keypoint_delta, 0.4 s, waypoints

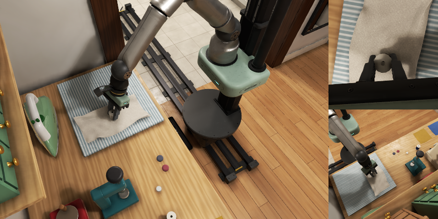R -223 871 574, -28 92 -26, -69 0 73, 27. Camera 916, -1 82 57, 100 1 0

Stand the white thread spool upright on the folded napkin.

R499500501511501488490501510
